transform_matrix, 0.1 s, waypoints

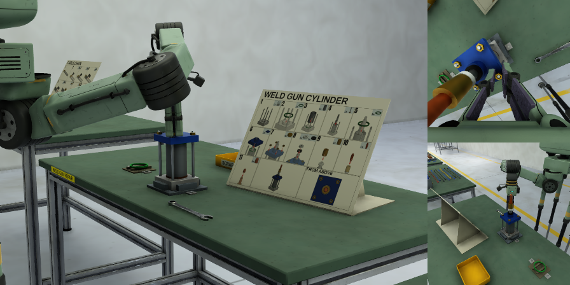R 636 26 176, 10 10 -99, -53 -83 -14, 13. Base. Camera -196 -1355 408, 56 81 -17, 82 -57 0
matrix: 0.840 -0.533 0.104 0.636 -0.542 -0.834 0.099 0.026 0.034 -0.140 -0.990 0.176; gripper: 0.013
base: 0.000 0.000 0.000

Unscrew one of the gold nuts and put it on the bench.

matrix: 0.993 -0.061 0.105 0.637 -0.072 -0.992 0.106 0.029 0.097 -0.113 -0.989 0.176; gripper: 0.010
